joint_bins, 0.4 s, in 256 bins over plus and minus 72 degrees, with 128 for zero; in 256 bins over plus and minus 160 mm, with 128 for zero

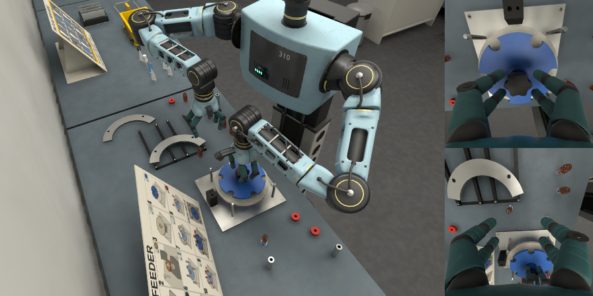R joints 84 53 -95 144 -101 88 112, 281 -134 1002, 0 0 -100, -94 34 -1, 69, tips 18 -43 131, 19 43 131, -19 43 131, -19 -43 131. L joints 52 32 -74 129 61 -104 157, 305 61 962, 0 -1 -100, -36 -93 1, 44, tips 19 30 131, 19 -30 131, -19 -30 131, -19 30 131. Torso joints 778. Base. Camera 749 446 1753, -45 -48 -76, -72 70 -2

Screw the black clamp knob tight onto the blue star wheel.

128 128 128 128 128 128 128 159 128 128 128 128 128 128 128 128 128 128 128 128 128 128 128 128 128 128 128 76 128 124 128 128 132 128 128 132 128 128 123 128 128 128 128 128
